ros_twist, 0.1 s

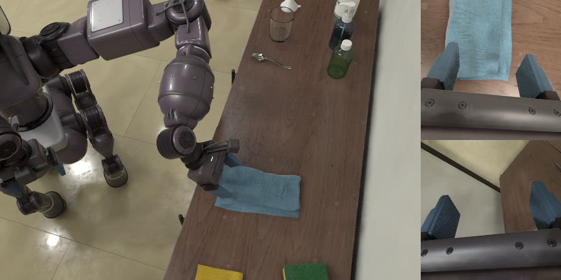R 588 74 956, 0 0 -100, 0 100 0, 94. L 778 475 887, 47 50 -73, 72 -70 -2, 76. Camera 1108 295 1691, -48 20 -85, 47 88 -5

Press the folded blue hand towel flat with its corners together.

right_twist: {linear: {x: 0.000, y: -0.001, z: 0.000}, angular: {x: 0.00, y: 0.00, z: 0.00}}
right_gripper: {position: 0.094}
left_twist: {linear: {x: -0.034, y: 0.055, z: -0.060}, angular: {x: -0.37, y: 0.32, z: -0.40}}
left_gripper: {position: 0.043}
